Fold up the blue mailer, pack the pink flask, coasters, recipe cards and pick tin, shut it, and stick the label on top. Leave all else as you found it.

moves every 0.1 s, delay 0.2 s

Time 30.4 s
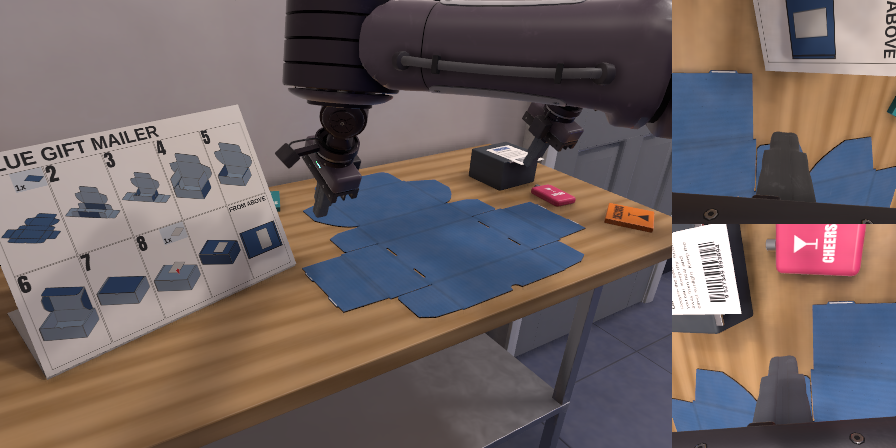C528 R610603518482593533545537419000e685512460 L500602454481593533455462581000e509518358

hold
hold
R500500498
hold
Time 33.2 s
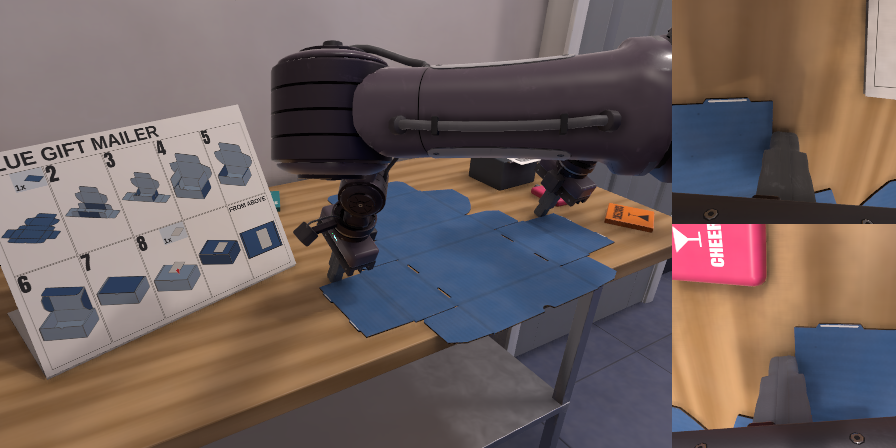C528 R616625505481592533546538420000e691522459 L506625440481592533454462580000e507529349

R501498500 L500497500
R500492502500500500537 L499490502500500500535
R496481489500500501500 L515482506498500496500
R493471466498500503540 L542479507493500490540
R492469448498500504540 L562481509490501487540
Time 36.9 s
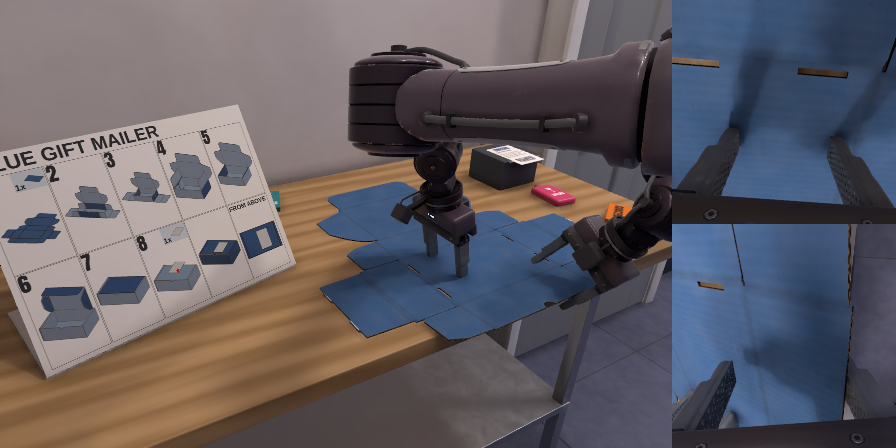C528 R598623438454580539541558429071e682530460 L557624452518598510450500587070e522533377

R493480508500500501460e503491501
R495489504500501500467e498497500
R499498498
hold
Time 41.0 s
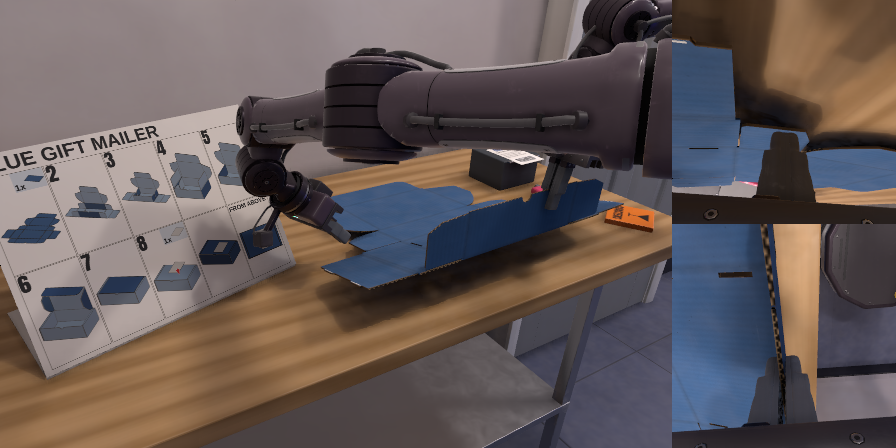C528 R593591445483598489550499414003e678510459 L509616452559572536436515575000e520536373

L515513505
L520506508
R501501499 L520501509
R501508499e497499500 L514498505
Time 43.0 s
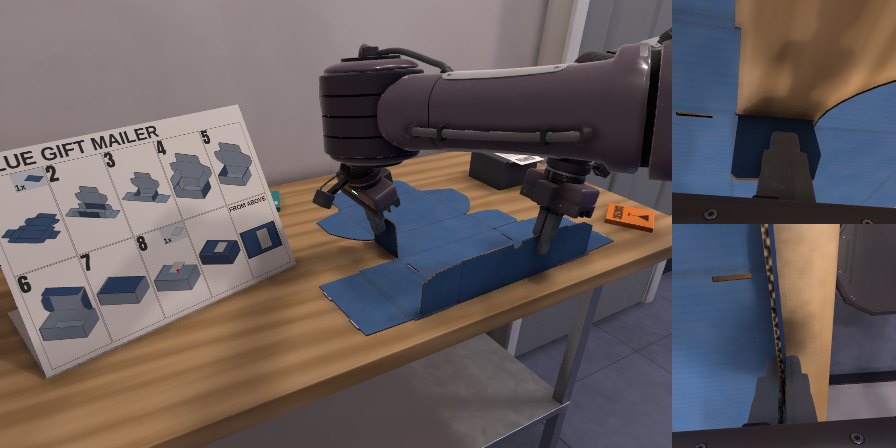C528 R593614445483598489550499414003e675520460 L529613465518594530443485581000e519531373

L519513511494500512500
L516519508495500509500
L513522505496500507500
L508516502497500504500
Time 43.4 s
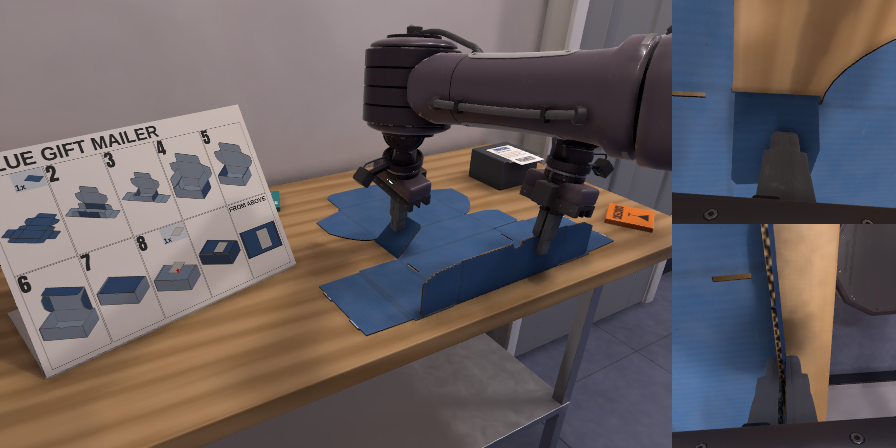C528 R593614445483598489550499414003e674520460 L538617471498598520448482583000e531531386

L503507500
hold
hold
L500490498501500499500
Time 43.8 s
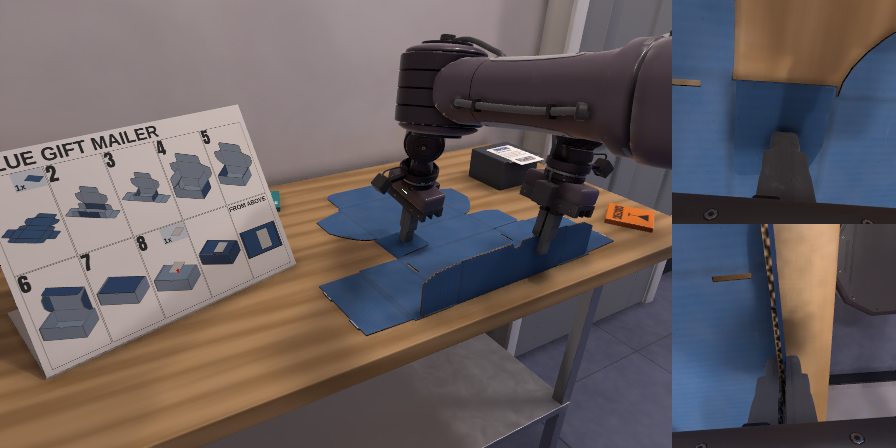C528 R593614445483598489550499414003e674520460 L540623472493598517449482584000e535533389

L500477495501500498500
L502463489500500497500
L505457480499500495500
L507459467498500494500e474479478
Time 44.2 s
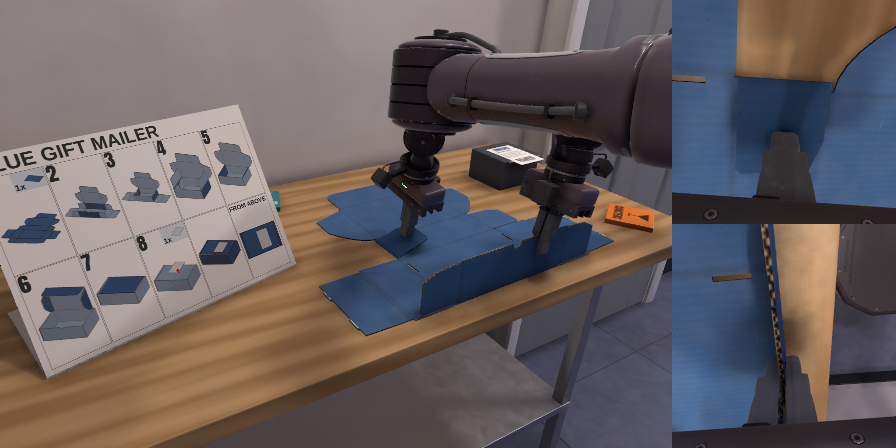C528 R593614445483598489550499414003e674520460 L541616471495598518448482584000e530529386

L508468454497501494500
Re497502500 L509480444496501495500e472468465
L510492437496500496500e476462463
L510499435496500496500e477480459
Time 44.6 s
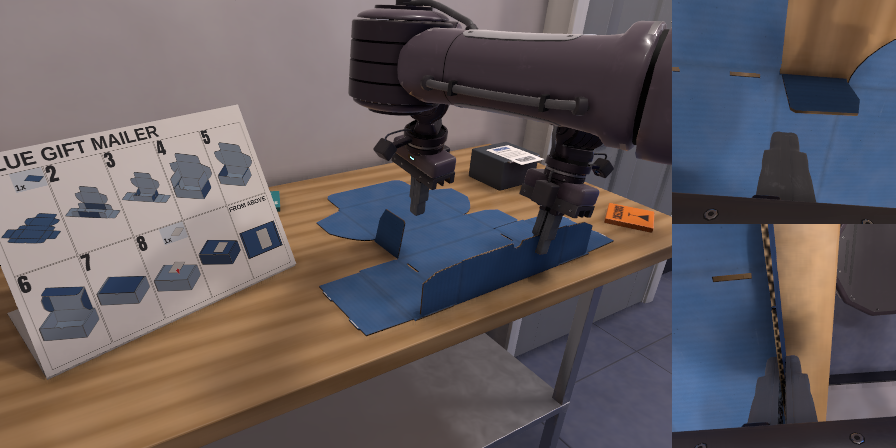C528 R593614445483598489550499414003e675519460 L544600455503599516448488585000e518518373

L510503436496501495500e479497458
L509504440496501496500
L508507446497500497500
L507517458497500497500
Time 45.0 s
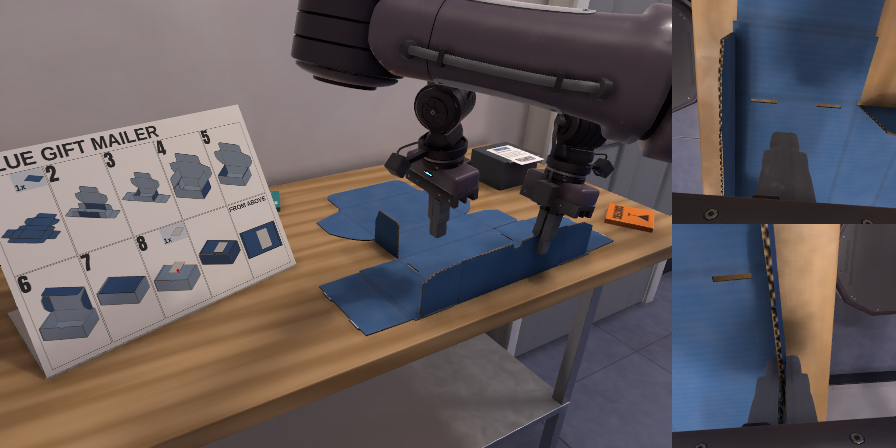C528 R593614445482598489550499414003e675519460 L548600427508599511448495585000e508513354

L504528471
L501535486
L497535498
L490522510
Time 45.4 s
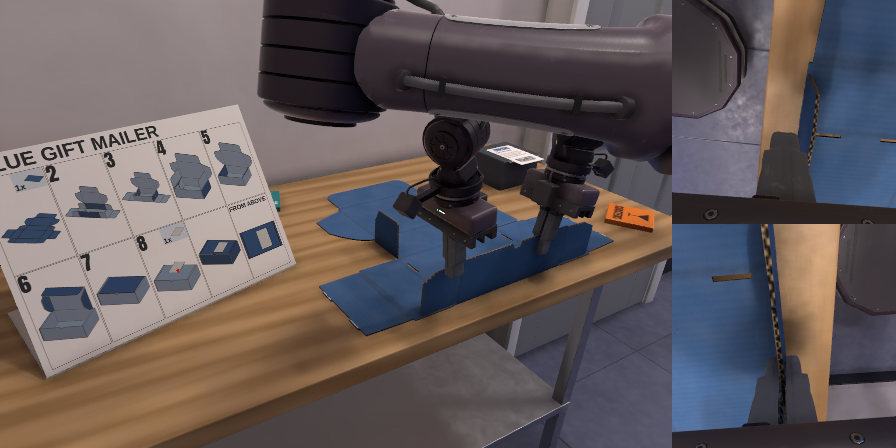C528 R593614445482598489550499414003e675519460 L551607412511599508448499585000e506517346

L483507519e502500512
L485501525e506496517
L490500530
L498499532
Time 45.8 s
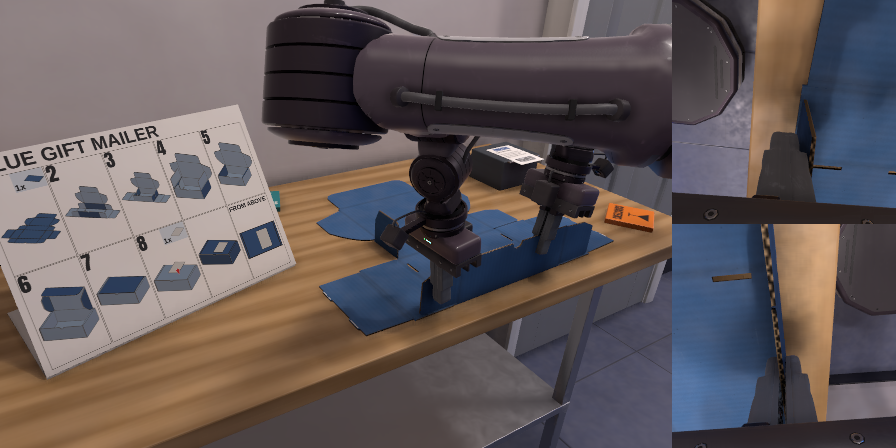C528 R593614445483598489550499414003e674519460 L545617417512599507448500586000e507521351

L506498530
L516498526
L523498523
L528498516
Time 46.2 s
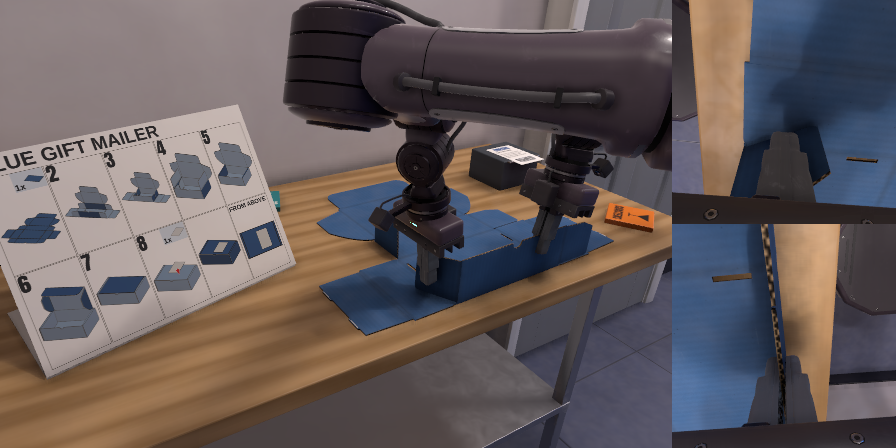C528 R593614445483598489550499414003e674519460 L545617430512599507448500586000e511521362

L531499508
L532499499e508500515
L529499493
L518499494
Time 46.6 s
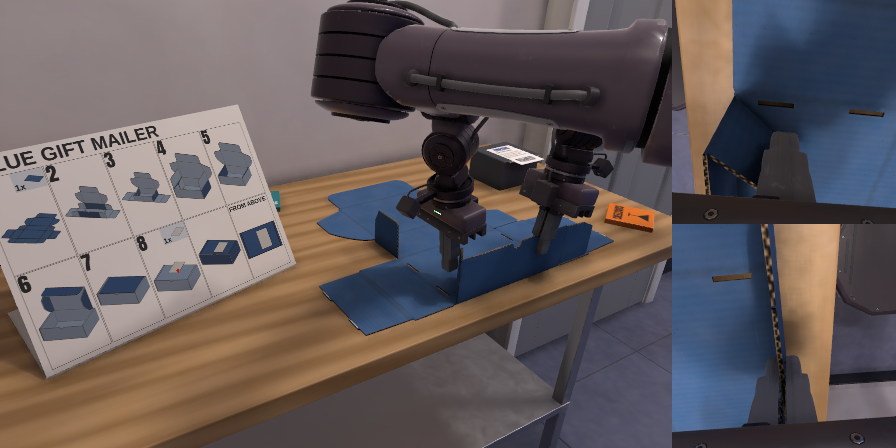C528 R593614445483598489550499414003e674519460 L558616436511599508448499586000e516522370

L505497498500500500518
R501506499 L497481502
L494464503500500499539
L505464494
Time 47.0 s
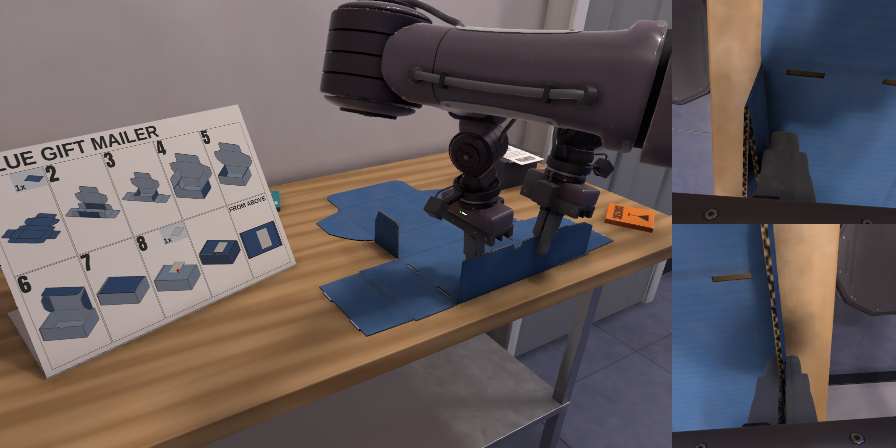C528 R593614445483598489551499414003e674519460 L564615434511599508448499585000e516521371

L519477483499500500529
L517502486
L507524494500501500495
L501534499e503513505
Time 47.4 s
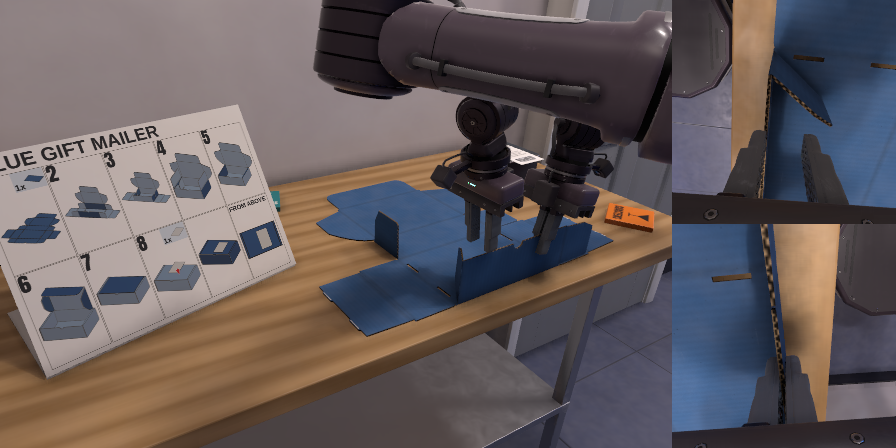C528 R593614445482598489551499414003e674519460 L568602431512599508448499586039e515517369

L500532500500500500462
L501519499
L501506499
hold
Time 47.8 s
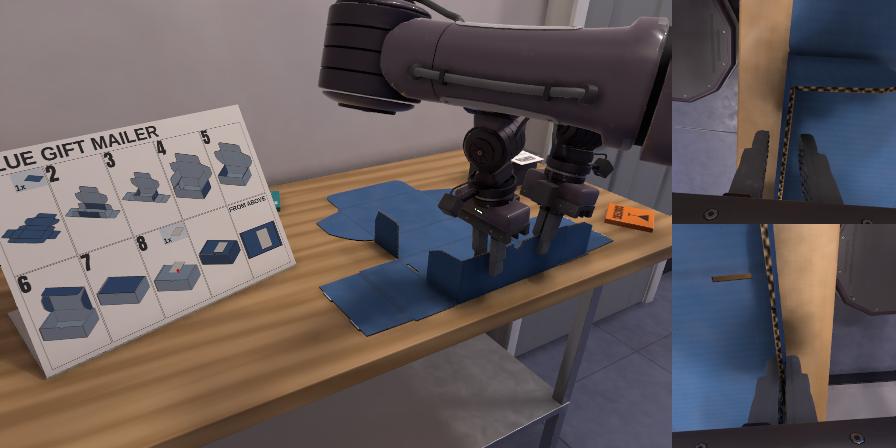C528 R593614445483598488551499414003e674519460 L568616430512599507449500586009e516522371

hold
L499503500
L499505499
hold
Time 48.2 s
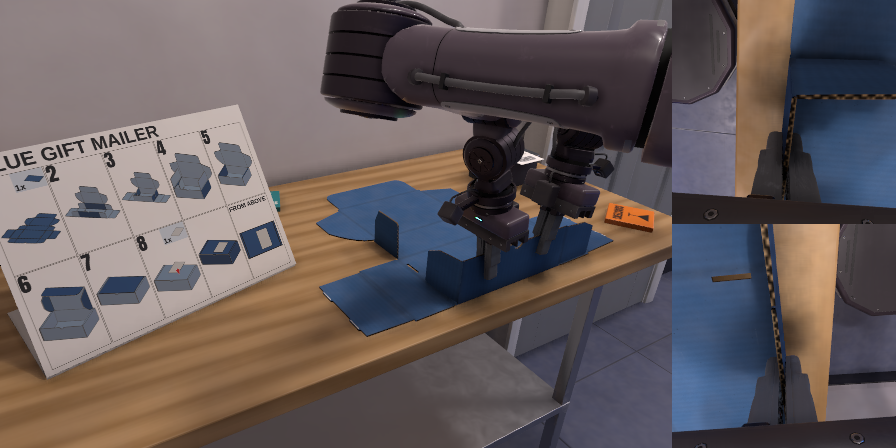C528 R593614445482598489551499414003e674519460 L569616430512599507449500586003e517522371

hold
R501506499499501499522
hold
hold
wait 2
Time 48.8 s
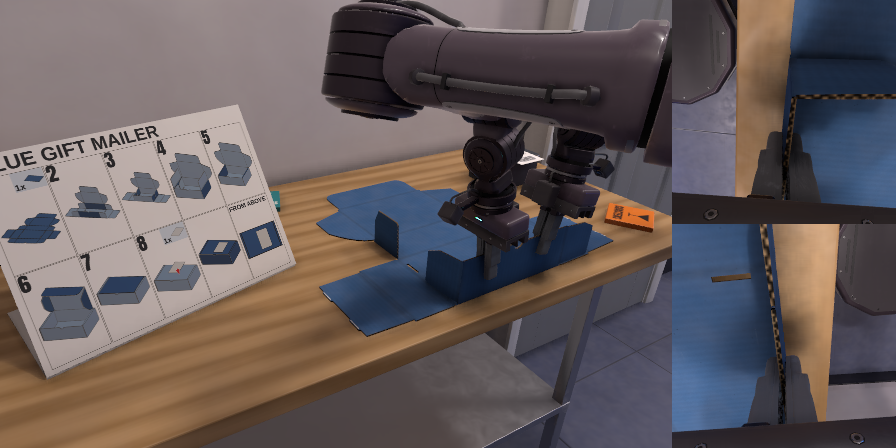C528 R593614445482598489550499414003e674519460 L569616430511599507449500586003e517522371

R499500500500500500500
hold
hold
R505485502
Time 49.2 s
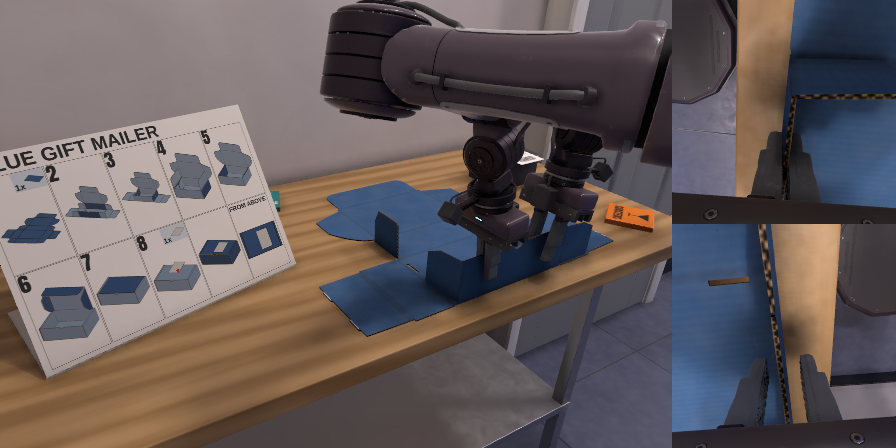C528 R593615445483598489550499413025e674520460 L569616430512599507449500586003e516522371

R512461506501500501500
R526456511502500500486e530476497
R545473513502499497500e541482495
R552494513502499496475e541493493
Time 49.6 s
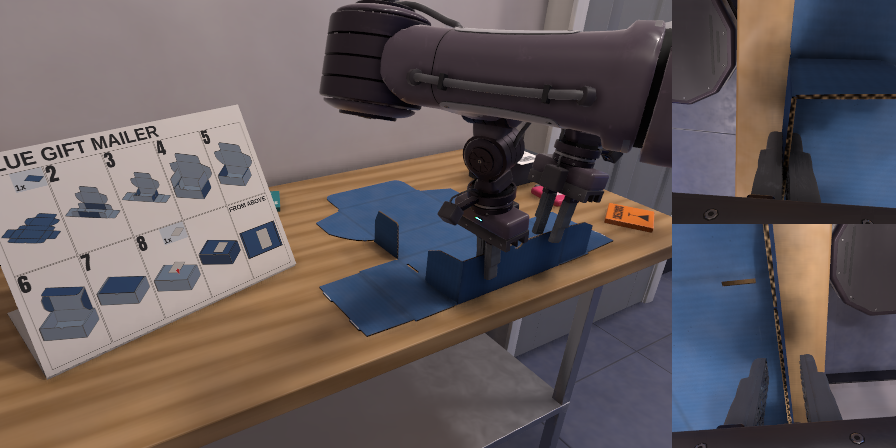C528 R599603448483598491550501413025e682513460 L569616430511599507449500586003e516522371

R548509511502500496500e536502493
R535522507e523509495
R517535502501500498500e505514500
R504536506e493514503
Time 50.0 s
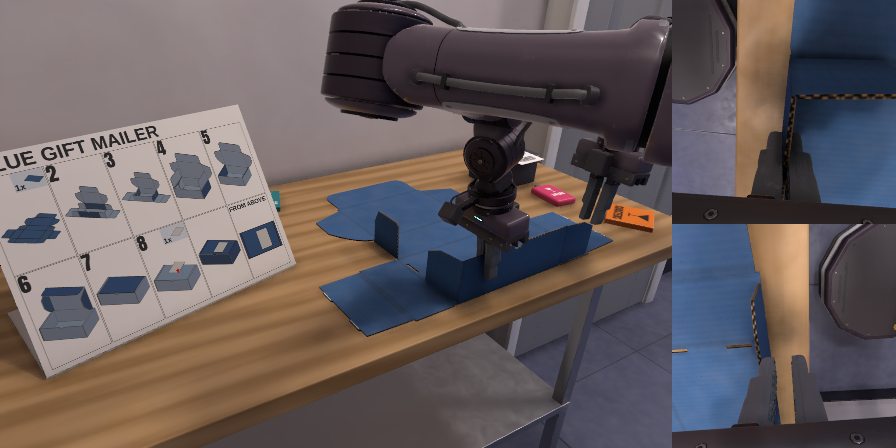C528 R619605453487599493551500414000e698513457 L569616430511599507449499586003e516522371

R498525516
R492512524
R484504526
R477501523
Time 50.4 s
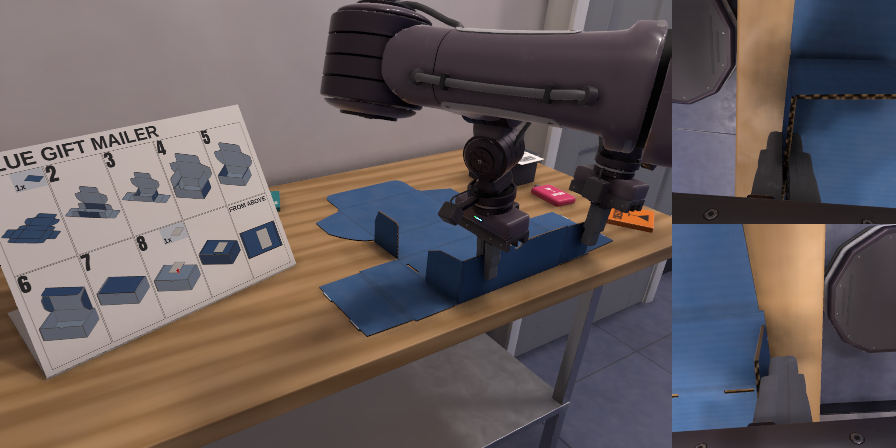C528 R619617459488599493551500414000e695518458 L569616430511599507449500586003e516522371

R472499517
R468498506
R465498497
R468499488e469500501
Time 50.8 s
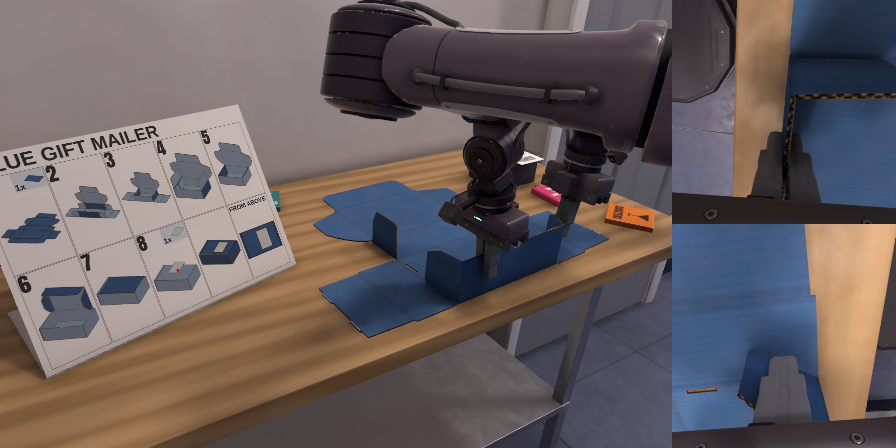C528 R607617466488599493551500414000e683519460 L568616431511599508448499585003e516522371

R473500480
R480500474
R488500470
R494500475
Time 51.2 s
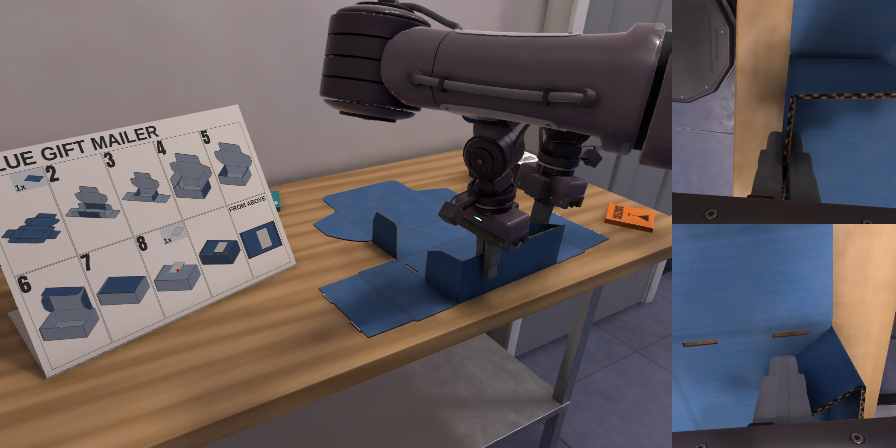C528 R596617459488599494551501414000e672519460 L568616431511599508448499585003e516523371

R498499487
R500490502
R501475515499500501500 L499505499
R501463526498500503500
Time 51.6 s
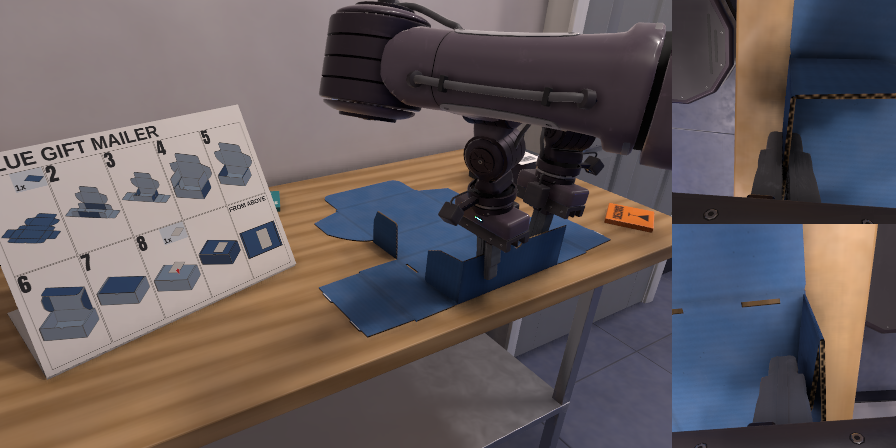C528 R594615453488599494551501414000e671519460 L569616430511599508449499586003e516523371

R501461531497500505500e514482499
R504470537495500508500
R507486546494500510500
R510496547494500510500
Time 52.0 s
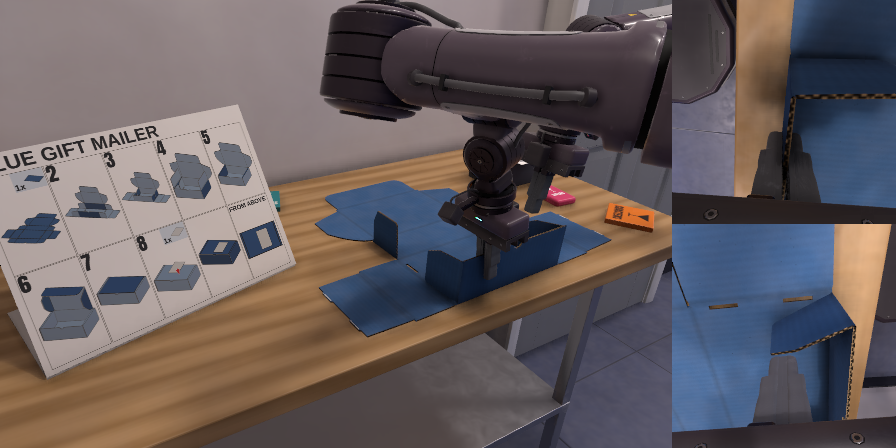C528 R595600467480597489551501414000e679513460 L568616430511599507449499586003e516522371

R510498538495500509500
R507498523497500506500
R502499508
hold
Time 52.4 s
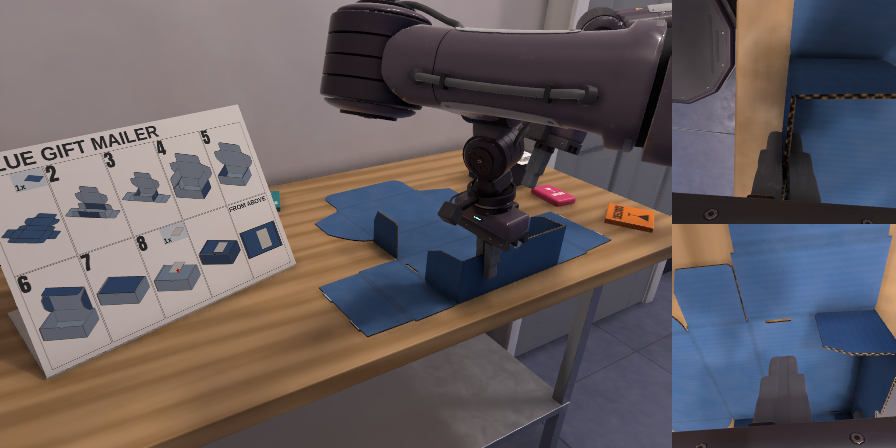C528 R598599483468593481551500414000e684515460 L568616430511599507449500586003e516522371

R500500499
hold
hold
hold
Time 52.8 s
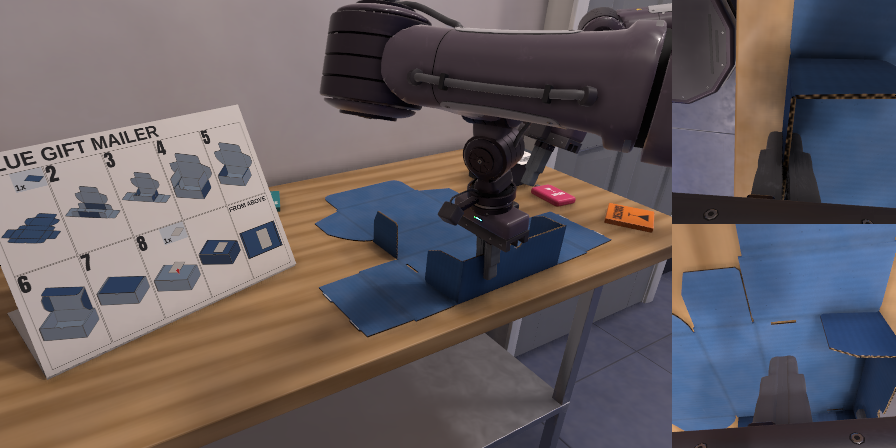C528 R599599484468593482551500414000e684515460 L568616430511599507448499586003e516522371

hold
R500500498
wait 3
R501503509496502504500 L500496498
R503506519492505507500 L500486497
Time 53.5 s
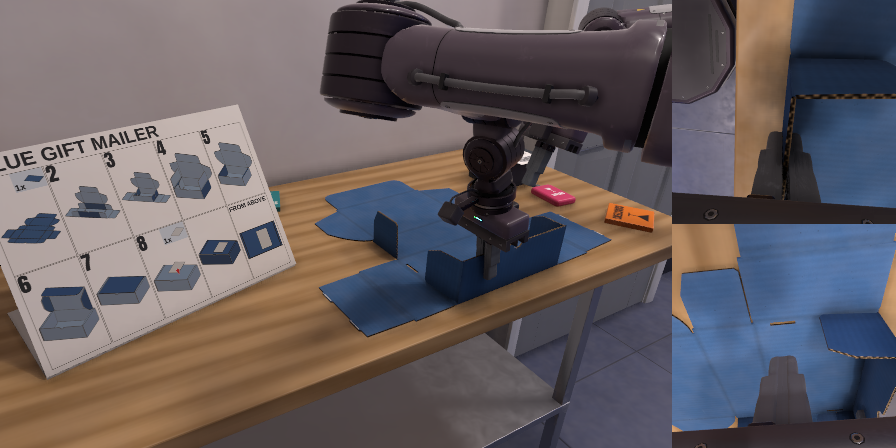C528 R599599483468593482551500414000e684515460 L568616430511599507448500586003e516522371

R505508526489507510500 L501475496
R507510529487509512500 L502468494
R510514532486509513500 L503465494e498481496
R511517531487508512500 L504466494e501474498
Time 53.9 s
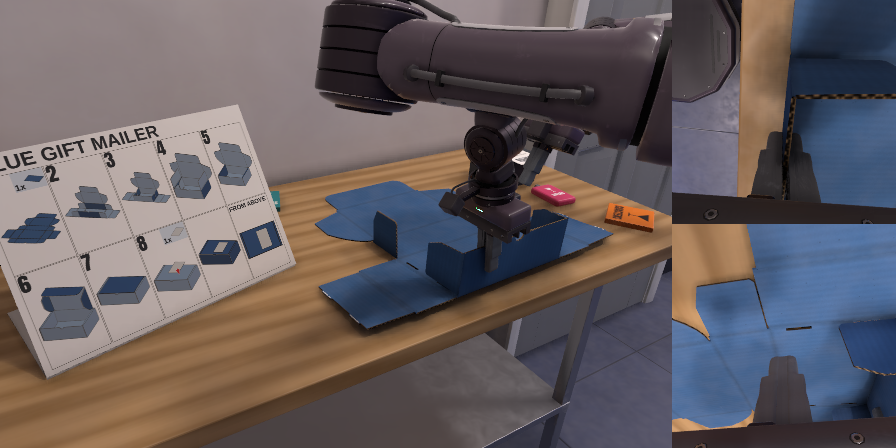C528 R600602493456585472544494410000e684522460 L568609430511599508448499586003e515518369

R512524524492506508500 L502472496e502475498
R513530514496503504500 L501479496
R506527504 L500488497
R497522496
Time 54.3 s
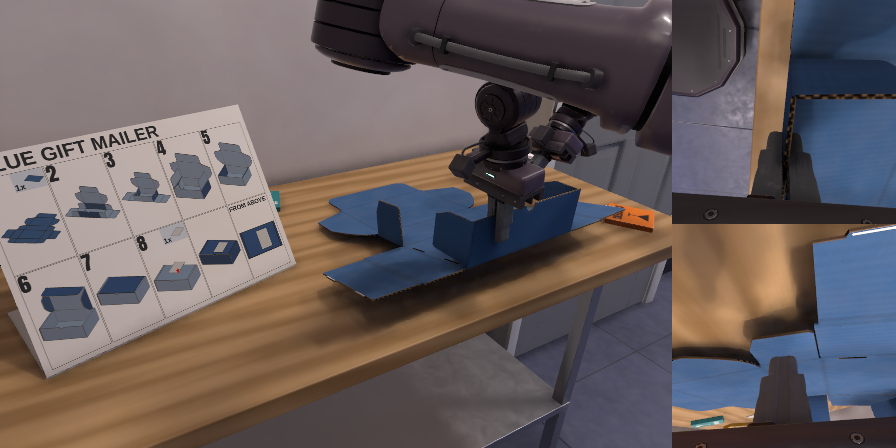C528 R605612506441572465536484408000e673532459 L570596428511599508448499586003e515509367

R491518492
R487513490501501500500
R484507487
R483502487 L501501499
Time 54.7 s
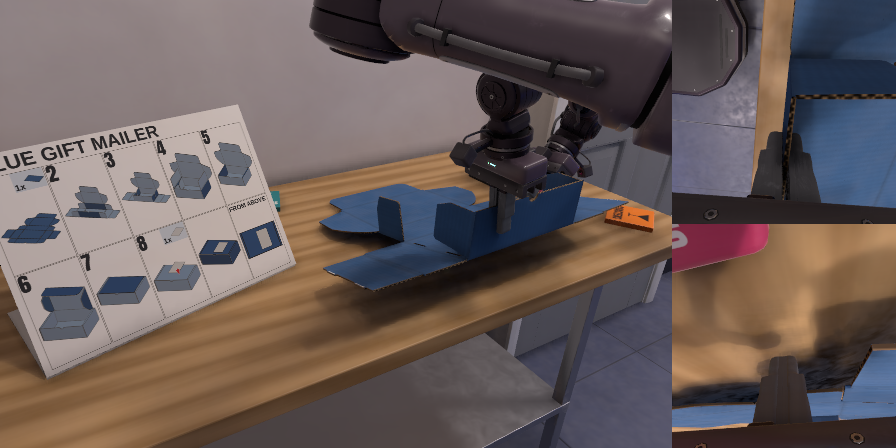C528 R603622505440572464536484408000e668537458 L570594428511599507449499586003e515508367

R489499491 L501508499
R495498495500500499500 L500516498
R498498497 L500525499
R498498497 L501532499
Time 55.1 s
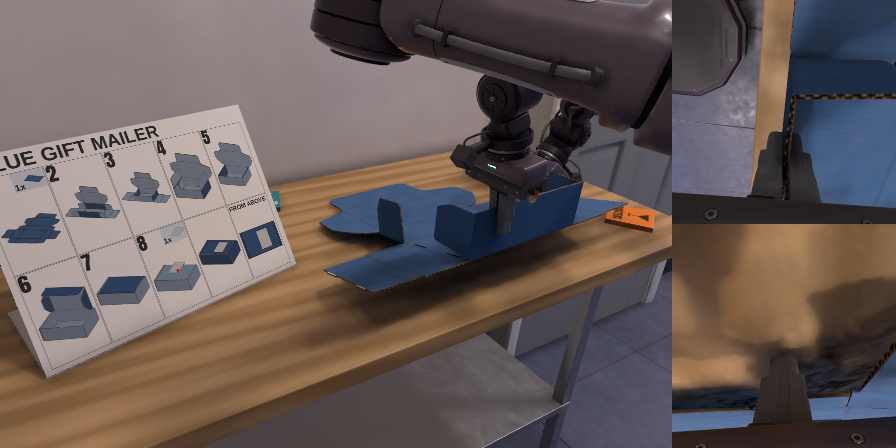C528 R597623501440572465535484408000e668538458 L570596428511599507448499586003e515510367

R498498497501500500500 L501534499
R498497497 L500533499
R499497497 L499526499
R498496496502500499500 L499519498
